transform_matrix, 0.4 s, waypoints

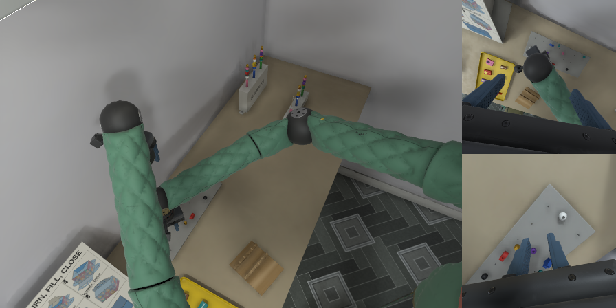R 878 -148 69, -1 0 -100, 70 72 0, 29. L 888 -150 421, 0 0 -100, 0 -100 0, 110. Base. Camera 501 206 1123, 22 -56 -80, -94 -33 -2
right matrix: -0.718 0.696 -0.006 0.878 0.696 0.718 0.000 -0.148 0.004 -0.004 -1.000 0.069; gripper: 0.029
left matrix: 1.000 0.000 -0.001 0.888 0.000 -1.000 0.003 -0.150 -0.001 -0.003 -1.000 0.421; gripper: 0.110
base: 0.000 0.000 0.000

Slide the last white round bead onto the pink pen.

right matrix: -0.778 0.628 -0.002 0.899 0.628 0.778 -0.002 -0.098 0.001 -0.003 -1.000 0.047; gripper: 0.026
left matrix: 1.000 0.000 -0.002 0.889 0.000 -1.000 0.002 -0.149 -0.002 -0.002 -1.000 0.421
base: 0.000 0.000 -0.001
